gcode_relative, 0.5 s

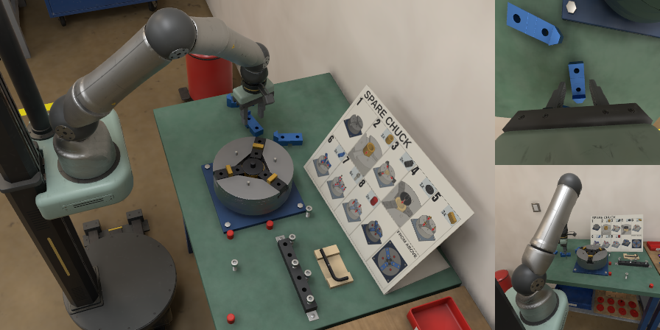R 517 39 47, 0 0 -100, -97 -24 0, 45. Base. Camera 155 -968 1140, 21 59 -78, 95 -31 1

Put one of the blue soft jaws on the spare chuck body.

G91 G1 X0.2 Y-1.0 Z-26.0
